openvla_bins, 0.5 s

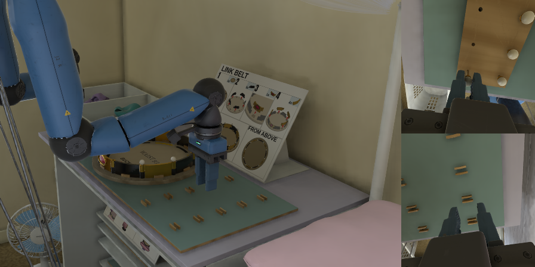R 14 119 1231, -2 94 34, 56 30 -77, 30. L -451 -44 1768, -2 94 34, 56 30 -77, 13. Base. Camera 648, 2 -94 -34

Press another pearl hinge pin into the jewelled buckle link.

128 128 128 128 128 128 81 132 102 114 128 128 128 1 128 128 128
